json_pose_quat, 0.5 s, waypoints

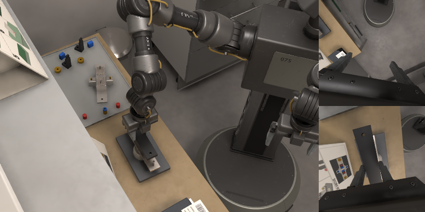R 413 -480 125, 0 -1 -100, -69 73 0, 39. L 457 -19 342, 0 0 -100, 0 100 0, 110. Base. Camera 1225 -267 1502, -56 -11 -82, -25 97 5
{"right": {"position": [0.413, -0.480, 0.125], "rotation": [0.004, 0.369, -0.929, 0.004], "gripper": 0.039}, "left": {"position": [0.457, -0.019, 0.342], "rotation": [0.000, 0.000, -1.000, -0.001], "gripper": 0.110}, "base": [0.000, 0.000, 0.000]}

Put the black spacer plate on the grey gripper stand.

{"right": {"position": [0.423, -0.464, 0.109], "rotation": [0.001, 0.367, -0.930, -0.001], "gripper": 0.028}, "left": {"position": [0.457, -0.020, 0.342]}}
